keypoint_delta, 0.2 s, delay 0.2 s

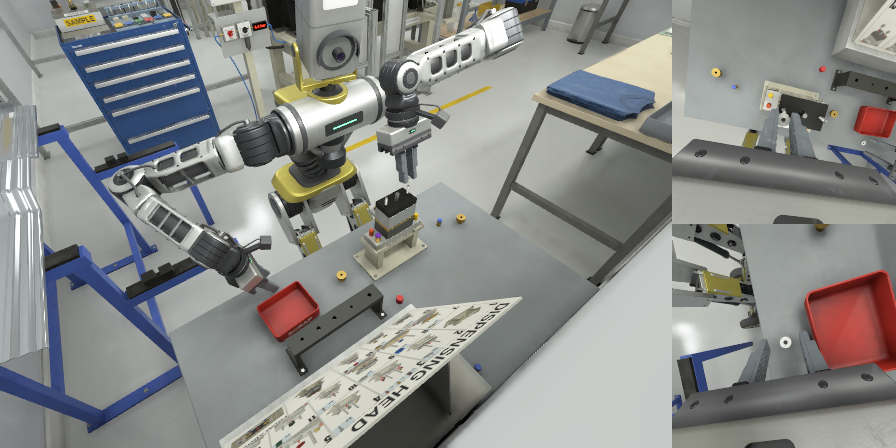R -201 676 446, 35 91 24, 57 0 -82, 42. L 141 461 575, 15 96 -22, -82 0 -57, 16. Base. Camera 714, -3 73 68, 100 5 0

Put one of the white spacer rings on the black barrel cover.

R500500500 L500503499512501511485501492
